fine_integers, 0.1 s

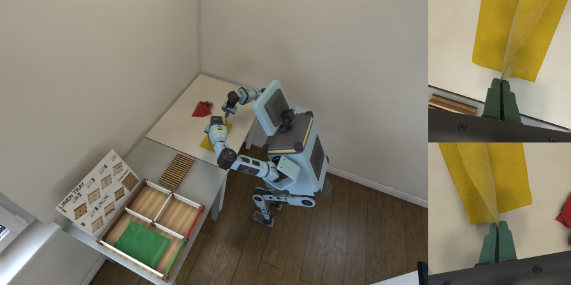R 605 -152 907, 17 1 -98, 98 3 17, 2. L 606 131 908, 17 1 -98, -98 -3 -17, 2. Base. Camera 135 1123 2191, 26 -59 -77, -89 -45 4
60530,-15174,90748,20954,21693,1926,178,60574,13118,90841,-21603,20914,-1779,175,0,0,0

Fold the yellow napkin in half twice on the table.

59329,-15185,90748,20963,21716,1892,0,59374,13106,90841,-21614,20935,-1747,6,1089,0,11
